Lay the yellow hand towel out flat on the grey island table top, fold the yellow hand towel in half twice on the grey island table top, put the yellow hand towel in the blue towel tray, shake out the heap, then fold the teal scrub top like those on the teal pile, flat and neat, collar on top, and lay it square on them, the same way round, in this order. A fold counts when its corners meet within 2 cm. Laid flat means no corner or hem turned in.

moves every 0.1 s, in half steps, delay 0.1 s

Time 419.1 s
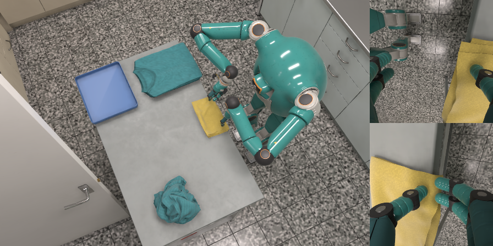C566 R536945486462591483577542549008t500487646i512513647m488512646e517886559 L562941450512599506409514460104t500561645i512440647m488440647e588888379

R499460499e494468495 L501462501490500523500t500500501
R499450499i500499500m500500501 L503452500489500527500
R500454500t500501499m500499500 L503458500488500525500t500500501
R500470500 L503474500492500515500t500500499
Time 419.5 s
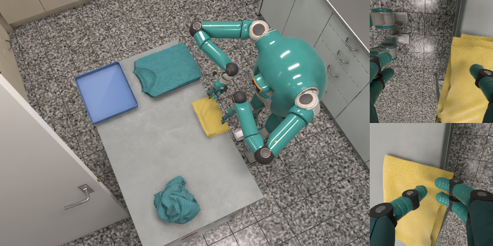C566 R536937486462591483577542549010t500486646i512512647m488513647e516881558 L562933450496600499409496460105t500562646i512440647m488440647e587883379

L501492501
hold
hold
L500500500 B499500500
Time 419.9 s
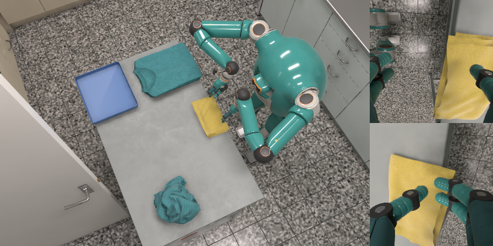C566 R536934486462591483577541549008t500487645i512512647m488512647e516879558 L562931450492600497409492460105t500562645i512440647m488440647e586881380

B491499500
B477497500
B462495500
B451494501
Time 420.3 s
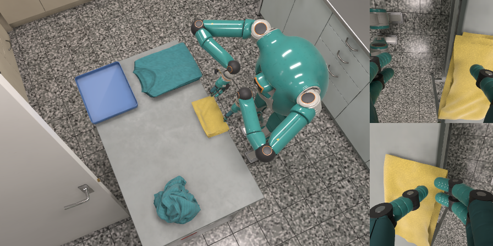C566 R543935490462591483577541549008t500487645i512512647m488512647e524879562 L569931454493600497409492460105t500562645i512440647m488440647e593881384

B446494501
B447494501
B455495500
B468496500
